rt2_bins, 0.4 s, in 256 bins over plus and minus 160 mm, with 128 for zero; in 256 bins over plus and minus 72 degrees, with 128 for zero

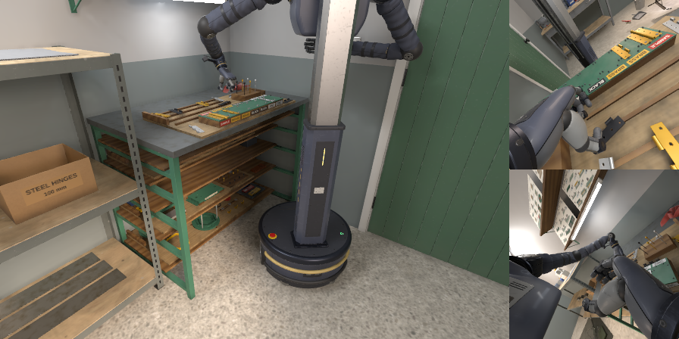R 235 -6 1221, -75 66 9, 66 75 -1, 45, tips 15 17 124, 21 77 125, 4 77 125, -12 78 122, -27 80 109. L 341 436 947, -8 9 -99, 69 72 1, 29, tips 16 -17 107, 16 -77 108, 6 -44 74, -10 -40 66, -21 -39 60. Base. Camera -1298 386 1314, 88 -6 -46, -7 -100 1

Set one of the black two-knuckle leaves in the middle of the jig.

0 128 128 128 128 128 128 135 128 128 128 128 128 128 128 128 128 128 128 128 128 128 128 152 130 104 125 128 154 178 128 128 128 128 128 128 128 128 128 128 128 128 128 128 128 128 128 128
